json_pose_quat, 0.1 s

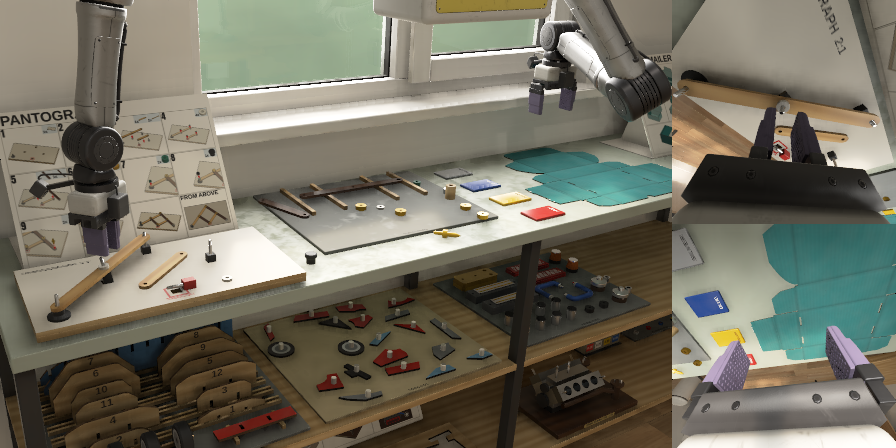R 165 -447 189, 0 0 -100, 0 -100 0, 94. L 43 698 90, 0 0 -100, 68 -73 0, 22. Base. Camera -1130 929 600, 80 -47 -38, -50 -87 2
{"right": {"position": [0.165, -0.447, 0.189], "rotation": [0.001, -1.000, -0.001, 0.001], "gripper": 0.094}, "left": {"position": [0.043, 0.698, 0.090], "rotation": [0.002, -0.930, -0.368, -0.001], "gripper": 0.022}, "base": [0.000, 0.000, 0.000]}

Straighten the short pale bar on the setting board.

{"left": {"position": [0.042, 0.699, 0.089], "rotation": [0.002, -0.938, -0.347, -0.001]}}
